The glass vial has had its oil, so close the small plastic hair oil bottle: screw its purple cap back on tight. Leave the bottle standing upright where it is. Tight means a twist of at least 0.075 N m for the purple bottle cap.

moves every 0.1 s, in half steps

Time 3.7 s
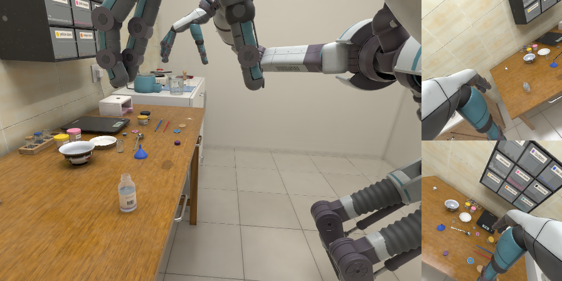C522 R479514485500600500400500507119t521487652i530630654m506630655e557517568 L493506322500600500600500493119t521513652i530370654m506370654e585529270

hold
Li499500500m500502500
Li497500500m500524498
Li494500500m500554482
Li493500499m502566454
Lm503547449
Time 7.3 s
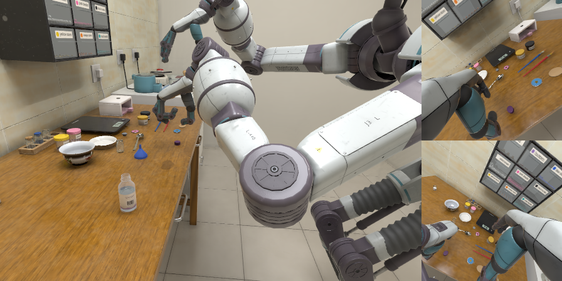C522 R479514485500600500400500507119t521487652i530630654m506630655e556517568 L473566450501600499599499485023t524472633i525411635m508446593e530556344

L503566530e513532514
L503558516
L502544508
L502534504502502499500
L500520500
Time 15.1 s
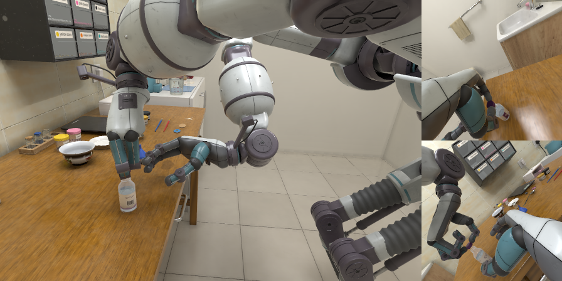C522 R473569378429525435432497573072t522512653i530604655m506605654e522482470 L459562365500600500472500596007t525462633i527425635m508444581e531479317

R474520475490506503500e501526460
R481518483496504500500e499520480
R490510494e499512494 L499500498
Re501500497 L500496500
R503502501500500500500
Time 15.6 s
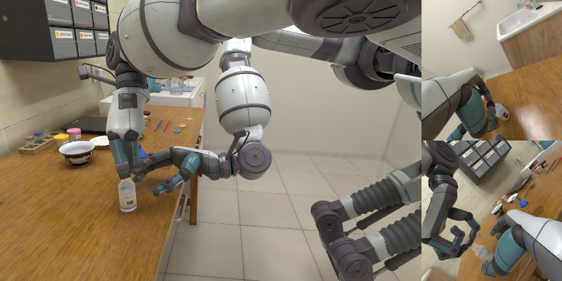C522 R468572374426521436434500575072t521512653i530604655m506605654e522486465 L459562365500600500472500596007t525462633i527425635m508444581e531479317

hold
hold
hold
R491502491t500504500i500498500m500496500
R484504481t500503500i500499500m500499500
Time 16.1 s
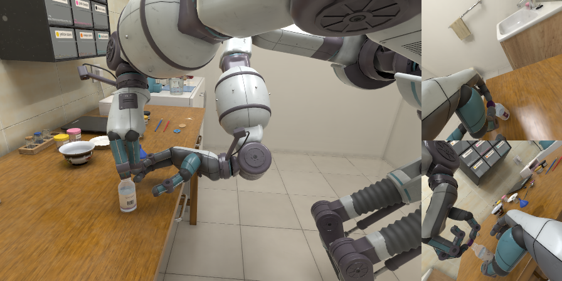C522 R467572373426521436434500575071t522513653i530604655m506604655e522486464 L460562365500600500472500596007t525462633i527425635m508444581e531478317

R477508475t500511499i500494499m500497499 L498500496
R473510475t500502500i500498500m500498500
R474510477t500503500i500496500m500495500 L496500497
R477506480t500503500i500495500
R483504484m500495500 L499500498
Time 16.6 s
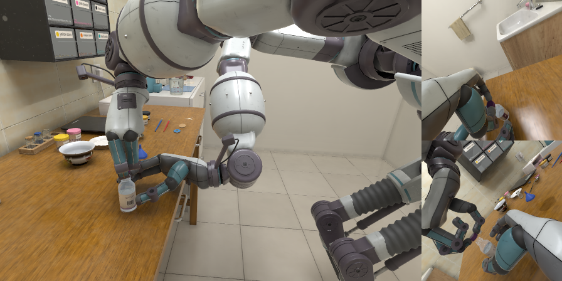C522 R461574368426521436434500575060t522519653i530599655m506599654e523490460 L459562364500600500472500596007t525462633i527425635m508444581e531478317

R489504490i500495500m500495500
R494502496t500503500i500495500m500495500
Ri500495500m500495500 L500500500
Rt500503500i500495500m500495500
Rt500503500i500495500m500495500
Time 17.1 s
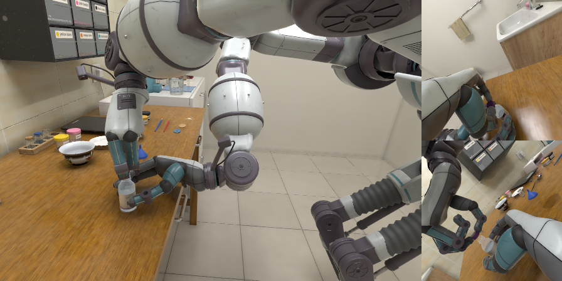C522 R459575366426521436434500575047t522524653i530591655m506591654e523491459 L459562364500600500472500596007t525462633i527425635m508444581e531479317

Rt500503500i500495500m500495500
Rt500503500i500495500m500495500
Rt500504500i500495500m500495500
R500500500i500495500m500495500
Rt500504500i500495500m500495500
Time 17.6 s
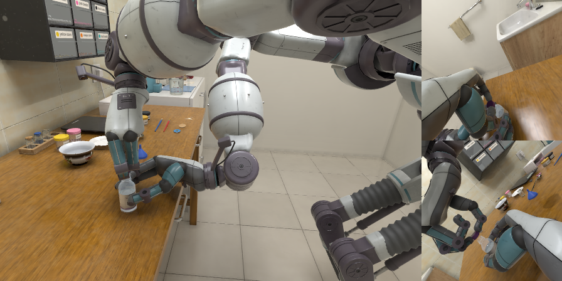C522 R459575366426521436434500575033t522529653i530582655m506583654e523491459 L459562364500600500472500596007t525462633i527425635m508444581e531479317

Rt499500500i500495500m500495500
Rt500505499i500497499m500499499
Rt501515497i500492497m500497498 L502504499
Rt502525494i500487496m500495498 L504508498
Rt502525494i500486496m500493498 L504508498
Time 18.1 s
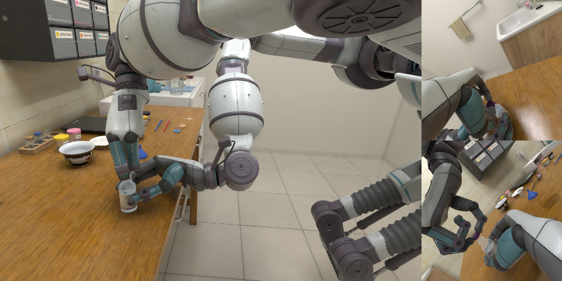C522 R459575366426521436434500575029t522530653i530579654m506581654e523491459 L459563364500600500472500596007t525462633i527425635m508444581e531479317

Rt502525493i500484495m500492497 L502506499
Rm500491497 L500506500
L498506501
L498508501
L500508500
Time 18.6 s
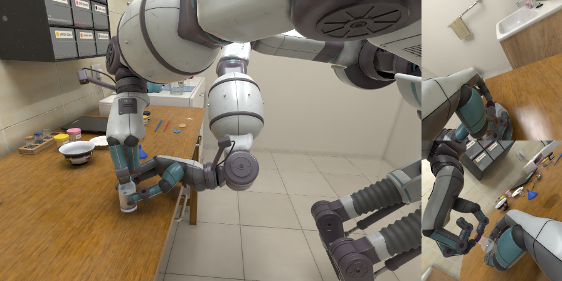C522 R459575366426521436434500575028t522532653i530580654m506581654e523491459 L459565364500600500472500596007t525462633i527425635m508444581e531480317

hold
hold
hold
L500502500500520500500
L499504498500544500500e516488479
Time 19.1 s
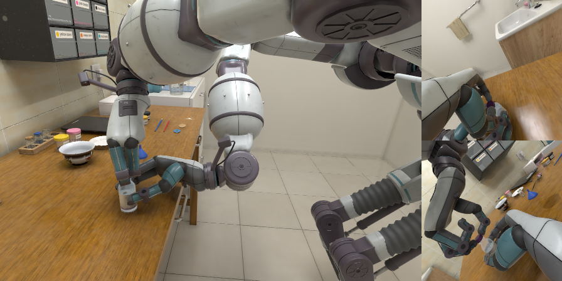C522 R459575366426521436434500575028t522532653i530580654m506581654e523491459 L459566364500600500477500597007t525462633i527425635m508444581e532480316

L501504497500572500500
L500504496500592500500e545484441
L498502496500602500500e556480431
L501504497503604501500e566508415
L501504497503604501500e574536405
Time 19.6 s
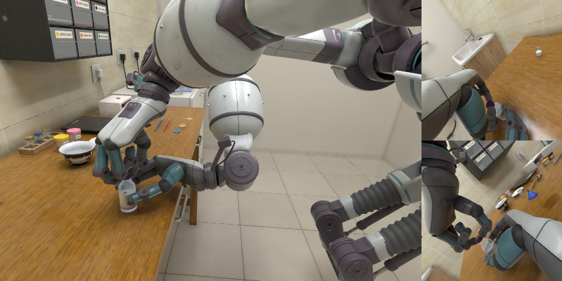C522 R459575366426521436434500575028t522532653i530580654m506581654e523491459 L459566364501600499546501589007t525462633i527425634m508444581e543477302

L498504496503602501500
L498504496503602501500e580528417
L499502498503602501500
L499502498505594502500e564520445
L498502496505582502500
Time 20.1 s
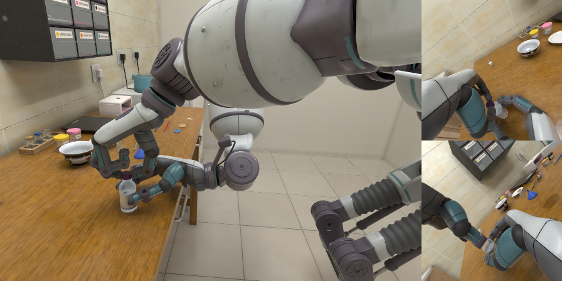C522 R460575366426521436434500575028t522532653i530580654m506581654e523491460 L459566364501600498600499508007t525462633i527425634m508444581e560483283

L496502497504574500500
L497502499504568500500e524508482
L497502499504562500500
L496502497504558500500
L497502499503558501500e501536493
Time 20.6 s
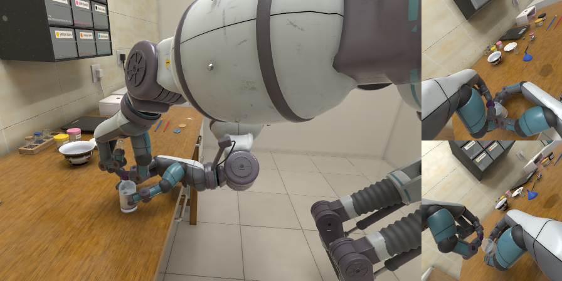C522 R459575366426521436434500575028t521531653i530579654m506581654e523491459 L458566364500600499586499450007t525462633i527425635m508444581e566486279

Re500500500 L497502499502558499500e494554496
L498504501502558499500e487562502
L498504501504562498500e478558510
L500504500503568496500
L500504500501574497500
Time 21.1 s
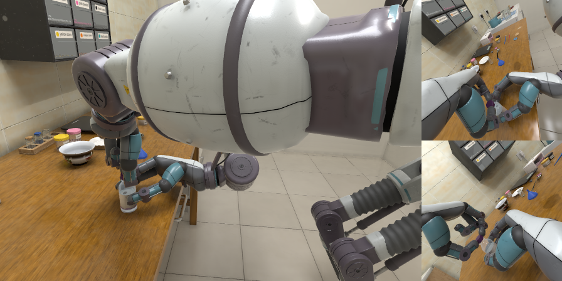C522 R459575366426521436434500575028t521531653i530579654m506580654e523491459 L458566364500600499546500411007t525462633i527425635m508444581e562499280

L501504502501584497500
L499504503501594497500t500498500i501504499e427522560
L499504503501588497500t500499500i501502499
L499502503499570498500t500501500i499500500
L500502500498544496500i499499500
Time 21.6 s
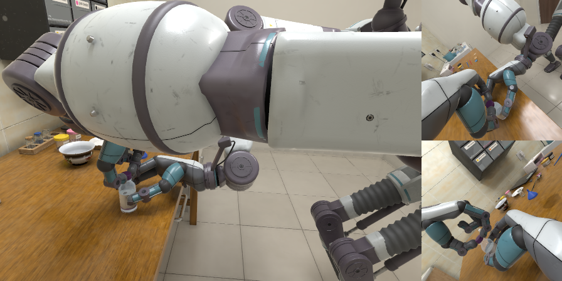C522 R459575366426521436434500575028t522531653i530579654m506580654e523491459 L458566365499600501479500402007t525462633i527424635m508444581e547504293

Lt500501500i500499500
L500498500499504498500t500501500i500499500
L502492499t500502500i500498500
L501480497t500505501i499494500m500500501e500486500
L503466496t500508500i499491500m500501506e503480496
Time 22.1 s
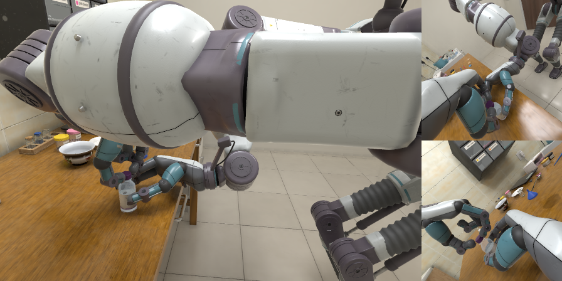C522 R459575366426521436434500575028t522531653i530579654m506580654e523491459 L458565364500600500466500406012t525465633i526420635m508444581e545504295

L503460496t500508499i499489500m500500507e503480496
L505466497t499507500m500500507
L502474499i499496500m500500506
L503490501
Lm500501503
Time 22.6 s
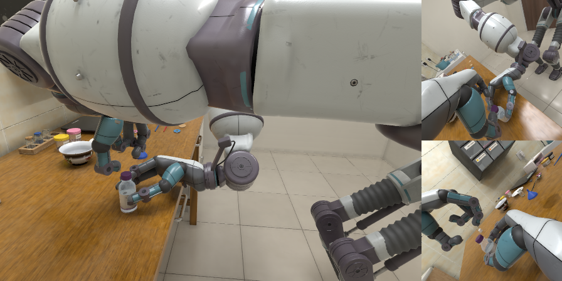C522 R459575366426521436434500575028t522531653i530579654m506580654e523491459 L459557364500600500466500406027t524474633i525410635m508445591e546500294

hold
Lm500500501
Lt500501502i500498504m500500502
Lt501507511i500489513m499498516
Lt500520519i501475519m498481543
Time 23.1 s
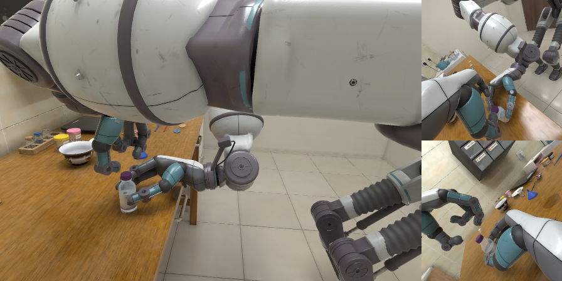C522 R459575366426521436434500575028t522531653i530579654m506580654e523491459 L459557364500600500466500406031t524477637i524405641m508446598e546500294

Lt501532516i506468513m500443556
Lt500529507i506479505m501430541
Lt498517500i507492500m502446515
Lt497506499i505495499m502474501
Lt497504499i503496499
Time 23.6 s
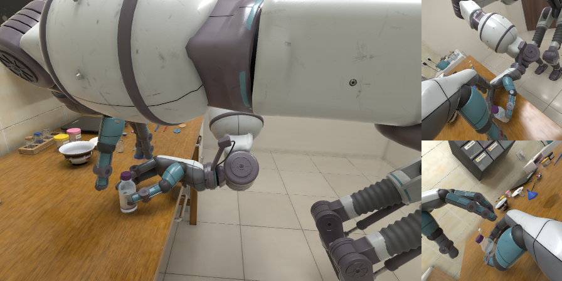C522 R459575366426521436434500575028t522531653i530579654m506580654e523491459 L459557364500600500466500406118t523511652i533373654m509372654e546500294

hold
hold
L498500501500480500500t500495501i500504501m500501500
L498500501500456500500t500491502i500507501m500505500
L500500500500430500500t500489501i500509501m500508500e554492450
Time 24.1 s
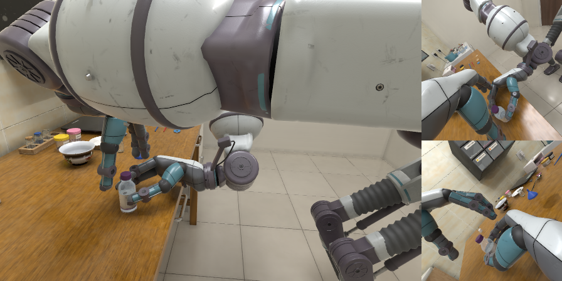C522 R459575366426521436434500575028t522531653i530579654m506580654e523491459 L459557364501600499486499401112t521507653i534376655m509373654e548500291

L500500500500412500500t500489500i500509500m500510500
L501498502501410502500t500489500i500510500m500510500e567480446
L501498502502416504500t500490500i500510500m500510500
L499496503502422504500t500490500i500510500m500511500
L500500500502428504500t500489500i500511500m500511500
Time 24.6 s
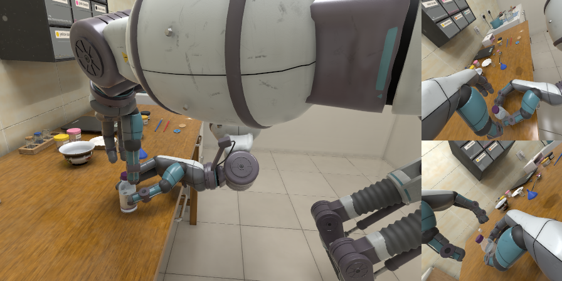C522 R459575366426521436434500575028t522531653i530579654m506580654e523491459 L458557365501600499559498419079t521490653i534393655m509390654e563496280

L500500500502432504500t500489500i500511500m500511500e529476482
L500500500501434502500t500490500i500510500m500511500
L500498500501434502500t500491500i500510500m500511500
L500498500499434503500t500492500i500511500m500511500
L500500500499430503500t500492500i500506500m500511500
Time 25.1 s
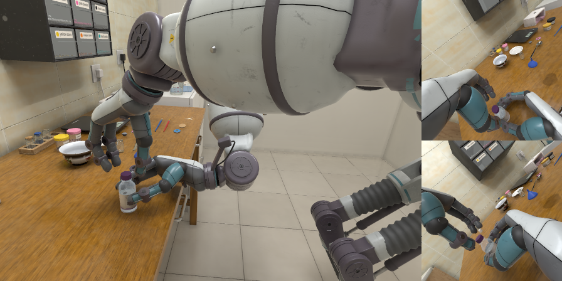C522 R459575366426521436434500575028t522531653i530579654m506580654e523491459 L459557364501600500594499467047t521476653i534410655m509407655e567491277

L498498501499424503500t500493500i500506500m500505500
L498498501498420501500t500497500m500505500
L500502500498412501500t500501500i500502500m500501500
L500506500498404501500t500497499i500503499m500504499e436486551
L498510501496400500500t500499500i500501500m500501500
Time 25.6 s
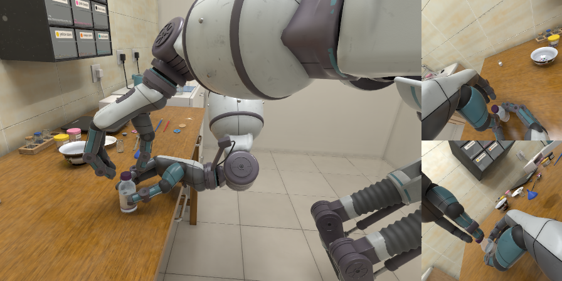C522 R459575366426521436434500575028t522531653i530579654m506580654e523491459 L458558364500600502590499544036t521471653i534415654m509414654e558490284

L498512501496400500500t500497500i500502500m500501500e418490575
L501516502496400500500t501495499i500503499m500502499e422492578
L500516500495398498500t500499500i500499500m499500500e424502581
R500500500 L500516500496398497500t500501500i500498500e428492586
L501518502496404497500m500499501e437462586
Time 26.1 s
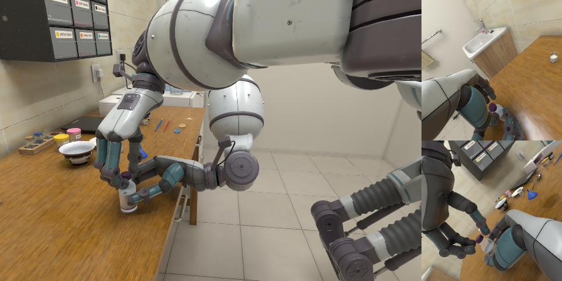C522 R459575366426521436434500575028t522531653i530579654m506580654e523491459 L459562364500600502520498598034t522469653i534415654m508414654e539489303

L499508503496420497500e454442580
L501500502496442497500t500499500i500501500m500501500e470448561
L500494500497468499500t500495500i500504500m500505500
Li500504500m500505500
Lt500496500i500505500m500505500
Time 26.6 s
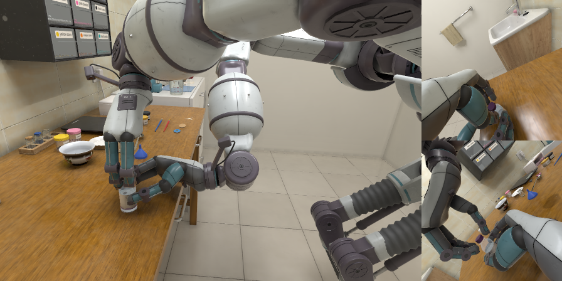C522 R459575366426521436434500575028t522531653i530579654m506580654e523491460 L459563364500600500485500599026t522465653i534418654m509419655e532480315

Rt503525493i498484495m501491497 Lt500497500i500505500m500505500
L500500500t500497500i500505500m500505500
Lt500497500i500505500m500505500
Lt500496500i500505500m500505500
Lt500501500i500505500m500505500
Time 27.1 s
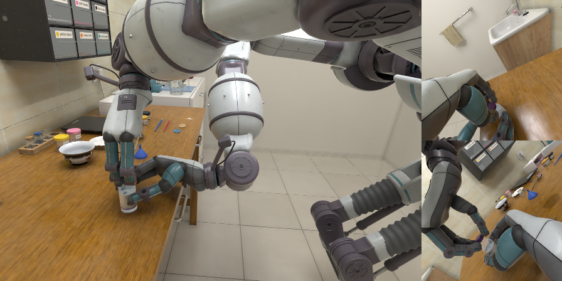C522 R459575366426521436434500575028t522531653i528579654m506580654e523491459 L459563364500600500485500599015t522462653i534426655m509426655e532480315

Li500505500m500505500
L500500500500502500500i500500499m500505500
L500502500500520500500t500499500i500501500m500501500e507490492
L499502498500544500500t500492498i499503499m500502498
L499500498500572500500t501486497i499507499m500504498e533484458
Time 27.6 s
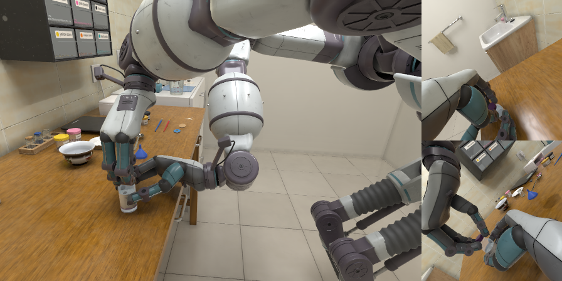C522 R459575366426521436434500575028t523531653i528580654m506580654e523491459 L459563364501600500500500600014t522463653i534427655m509430654e534478313

L500500500500594500500t501482495i498509497m500506497
L500498500503604501500t501484496e563490423
L499498498503606501500t501484496i498510497m499507497
L500500500503606501500e577532407
L500500500503604501500
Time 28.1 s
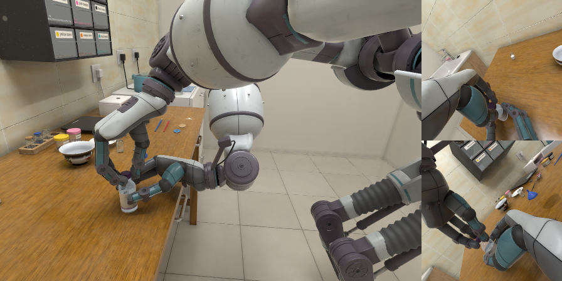C522 R459575366426521436434500575028t523531653i528580654m506579654e523491459 L458563364502600498584499554011t522460653i534428655m509431654e549479294

Rt501525493i501484495m500493497 L500500500504600503500
L500500500505594502500
L500500500505586502500e557520453
L500500500504576500500
L500500500503570501500
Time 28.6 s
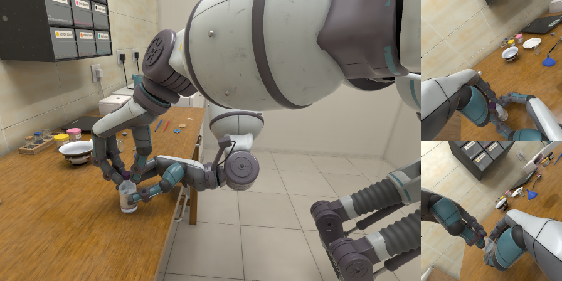C522 R460575366426521436434500575028t523531653i529580654m506580654e523491460 L458563364501600498598499479011t522460653i534428655m508431654e564485280

L500500500504566500500e518506487
L500500500504562500500
Rt500525493 L500498500504560500500
Re500502500 L498500501502560499500e495536498
Re500502500 L498500501502564499500e486556502
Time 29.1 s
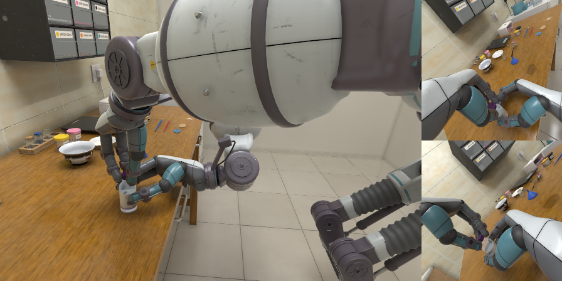C522 R459575366426521436434500575028t522531653i529579654m506580654e523491460 L458563365500600499571500429011t522460653i534428655m508431654e566489278

L501500502502566499500
L500502500501568497500
L501500502501576497500
L500500500501584497500t499484495i498511496m500504498
L500500500499578498500
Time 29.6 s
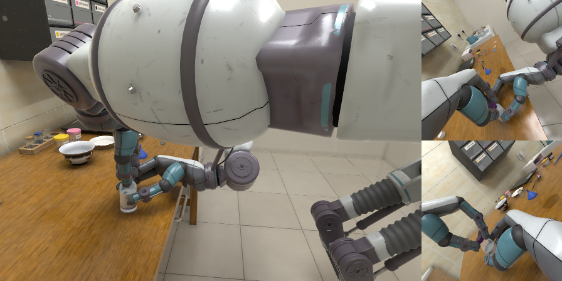C522 R460575366426521436435500576028t522531653i529579654m506580654e523491460 L459563365500600500510500401010t524460653i534427655m508433653e557500284

L500500500499566498500e448510545
L501500502499556498500
L501500502499554498500t496485495i498513495m500502499
L500500500499540498500
hold
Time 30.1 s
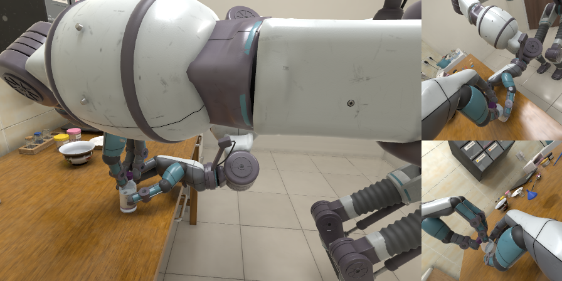C522 R459575366426521436435500576028t522531653i529579654m506580654e523491459 L459563365500600501467501406009t525460653i534427655m508434653e546503294

L500500500497504499500
L502498499497502499500
hold
L500500500i498511496m501501500
L500500500500496500500t497493498i499505498e503492496
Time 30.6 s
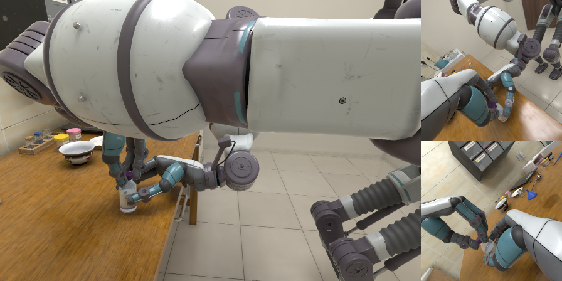C522 R459575366426521436435500576028t522531653i529579654m506580654e523491460 L459563365500600500466500406009t525460653i535427655m508434653e545503295

Rt501524493i500486496m501493498 L502500499500492500500t500501500i499500500m499500500
Rt500512497i500493498m500497499 L502498499500488500500i500499500m499499500
Rt500499500i499500500m499500500 L500498500500486500500
Ri500501500 L500492500500488500500t499500500i500500499m500498500
Ri500501500m500501500 L500482500500490500500t499501500i500499500m500498500
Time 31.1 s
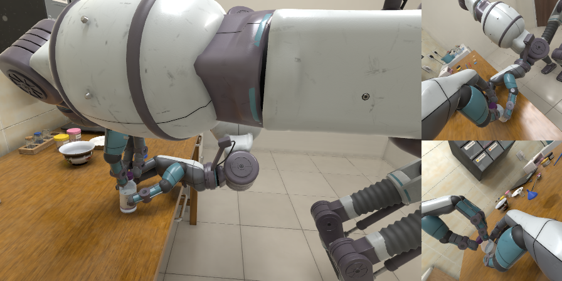C522 R459575366426521436434500576032t522528653i529580654m505581654e523491460 L459562365500600500477500403014t525462653i535425655m508432654e547501293

Rt500501500i500501500 L504470498500490500500t499505500i499494500m501493500
Rt500499500i500502500m501502500 L506460499500488500500t498509499i499490500m501484500
R507498505t500496500i500506500m500507500 L512450501500486500500t497510500i499489500m501483501e519474484
R519494515t499492500i500510500m500510500 L515442504500484500500t498510500i500490500m501486501
R532488529t500491500i500512500m500512500 L521438503500484500500t498510500i500491499m500489500
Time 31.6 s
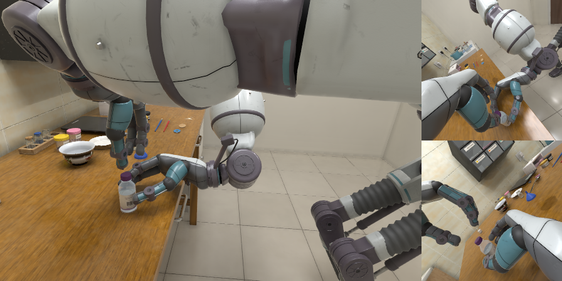C522 R461574367426521436434500575042t522525653i530587654m506588654e523490461 L461551365500600500488500401040t522473653i534413655m509414654e551496289

R546482540t500491500i500512500m500511500 L529442504500484500500t499506500m500493500
R551472546t500491500i500511500m500511500 L535446503500486500500t499502500i500496500
R555464549t500490500i500511500m500511500 L541450502500486500500t500499500e539478470
R555460549t500489500i500511500m500511500 L544456503502486499500e543478468
R552456548i500509500m500509500 L544462503502486499500e540488472
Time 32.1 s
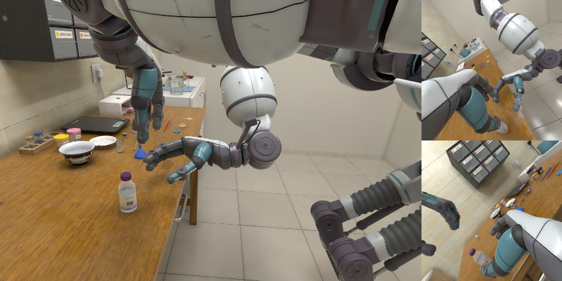C522 R476566381426521436434500575079t521508654i530607654m506607654e522482471 L471536366500600500503500400051t522478653i534406655m509407654e561491282

R542458537 L536472501500488500500
R529468524m500502500 L525482501500490500500
R515482513e501490520 L513492500
hold
hold
